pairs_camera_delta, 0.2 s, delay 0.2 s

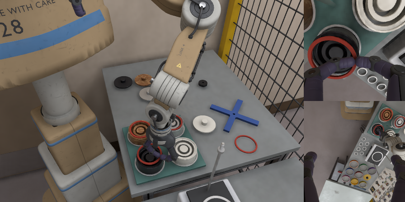R -178 -122 355, 0 73 69, 78 -44 45, 126, tips 0 -74 146, 0 74 147. L 26 186 771, 0 72 69, 88 32 -34, 0, tips 0 9 130, 0 -7 130. Base. Camera 740, -1 -72 -69

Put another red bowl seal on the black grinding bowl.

R: position x=+0 y=+0 z=+0 rotation rx=+0.0 ry=+0.1 rz=-0.1 | L: position x=+0 y=+1 z=+2 rotation rx=-0.1 ry=+0.0 rz=+0.0 thumb thumb_x=+0 thumb_y=-4 thumb_z=-2 index index_x=+0 index_y=+5 index_z=-3 | base forward=+0 left=+0 turn_left=+0.0
